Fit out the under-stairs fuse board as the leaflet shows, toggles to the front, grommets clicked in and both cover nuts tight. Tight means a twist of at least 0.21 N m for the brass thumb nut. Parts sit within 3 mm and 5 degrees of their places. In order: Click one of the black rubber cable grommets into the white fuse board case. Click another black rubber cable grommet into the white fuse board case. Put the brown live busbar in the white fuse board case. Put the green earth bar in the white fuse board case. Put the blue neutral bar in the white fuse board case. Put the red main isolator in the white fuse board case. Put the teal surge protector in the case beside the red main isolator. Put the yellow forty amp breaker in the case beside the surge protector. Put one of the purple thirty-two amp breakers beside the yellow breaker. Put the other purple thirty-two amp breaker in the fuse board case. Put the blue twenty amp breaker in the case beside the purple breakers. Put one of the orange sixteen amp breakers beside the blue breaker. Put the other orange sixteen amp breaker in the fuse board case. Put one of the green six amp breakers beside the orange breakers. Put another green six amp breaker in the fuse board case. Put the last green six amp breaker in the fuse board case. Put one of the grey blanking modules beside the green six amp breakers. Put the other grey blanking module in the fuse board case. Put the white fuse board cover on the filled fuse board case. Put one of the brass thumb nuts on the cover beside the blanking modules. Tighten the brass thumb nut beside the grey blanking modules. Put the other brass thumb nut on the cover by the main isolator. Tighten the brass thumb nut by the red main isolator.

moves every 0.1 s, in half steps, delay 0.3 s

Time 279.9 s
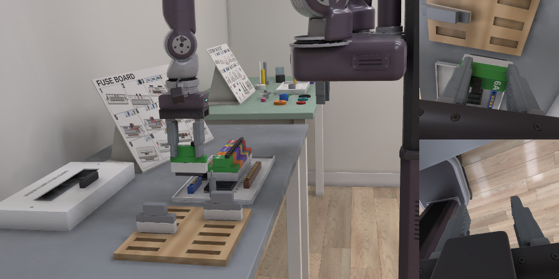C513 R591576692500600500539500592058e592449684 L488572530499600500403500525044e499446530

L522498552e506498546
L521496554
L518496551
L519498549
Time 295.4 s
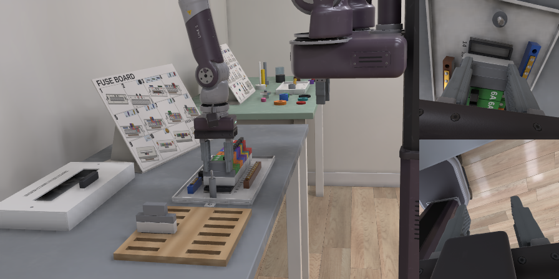C513 R591576692500600500539501592058e592449684 L503592566500600500403500525044e497465568

hold
hold
hold
hold
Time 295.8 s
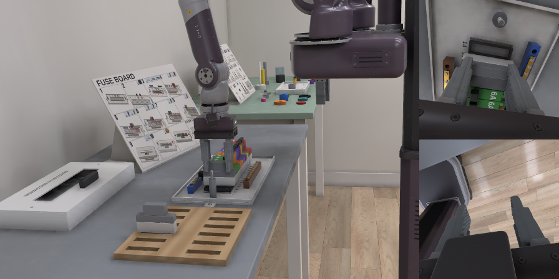C513 R591576692500600500539500592058e592449684 L503592566500600500403500525044e497465568

L500496497500500500514
L502494499
L502494499
L500496497
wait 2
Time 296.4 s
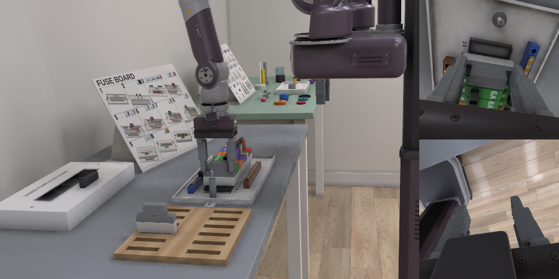C513 R591576692500600500539500592058e592449684 L503591566500600500403500525058e498464568

L502498499
hold
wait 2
L500494497500500500504
L500486497
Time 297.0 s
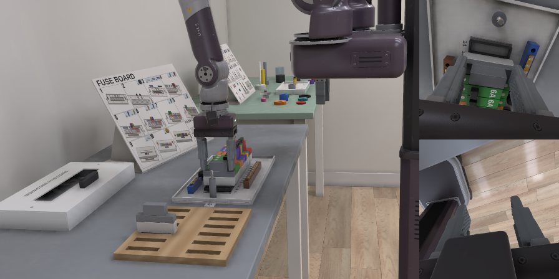C513 R591576692500600500539500592058e592449684 L503591566500600500403500525058e498464568

L502472499
L502458496
L498450489
L490450477
L480466453
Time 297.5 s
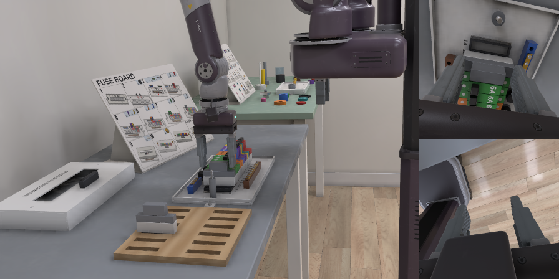C513 R591576692500600500539500592058e592449684 L503588566500600500403500525062e499461567

L469484431
L465494421
L465498421
L465498421
